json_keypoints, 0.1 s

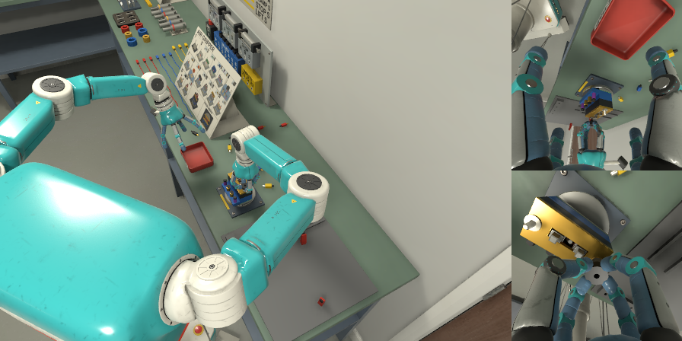R 501 -131 116, -2 -1 -100, -74 -67 2, 19, tips 0 -15 122, 15 0 122, 0 17 122, -17 0 122. L 567 137 168, -8 -44 -90, 81 49 -32, 126, tips 0 73 123, 73 0 123, 0 -73 123, -73 0 123. Base. Camera -145 -409 1057, 59 22 -77, 39 -92 3
{"right": {"points": [503.8, -130.6, 235.7, 515.3, -118.2, 115.3, 486.6, -144.4, 116.2], "thumb": [0.0, -15.1, 121.8], "index": [15.2, 0.0, 121.6], "middle": [0.0, 17.2, 122.2], "ring": [-17.2, 0.0, 121.7]}, "left": {"points": [577.3, 188.9, 275.1, 626.4, 172.6, 144.5, 508.0, 100.6, 190.6], "thumb": [0.0, 72.7, 123.1], "index": [72.8, 0.0, 123.1], "middle": [0.0, -72.8, 123.1], "ring": [-72.8, 0.0, 123.1]}, "base": [0.0, 0.0, 0.000]}

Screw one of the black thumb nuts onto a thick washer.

{"right": {"points": [503.5, -130.8, 230.9, 509.5, -123.1, 110.7, 491.5, -139.6, 111.2], "thumb": [0.0, 4.0, 109.8], "index": [-10.9, -1.0, 104.6], "middle": [0.0, -11.1, 103.8], "ring": [8.7, -1.0, 104.8]}, "left": {"points": [577.2, 189.1, 275.2, 626.3, 172.8, 144.6, 507.9, 100.8, 190.7]}, "base": [0.0, -0.1, 0.000]}
